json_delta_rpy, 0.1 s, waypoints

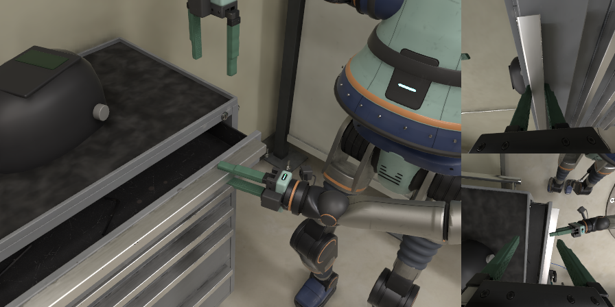R 379 -285 1129, 0 0 -100, 0 100 0, 80. L 427 -215 916, 30 -95 0, 0 0 -100, 24. Camera 878 215 1518, -55 -51 -66, -68 74 1

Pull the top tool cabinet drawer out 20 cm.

{"right": {"position": {"x": 0.0, "y": 0.3, "z": 0.2}}, "left": {"position": {"x": 1.2, "y": 17.0, "z": 0.0}, "rotation": {"roll": 0.5, "pitch": 0.1, "yaw": 0.1}, "grip": 0.00}}
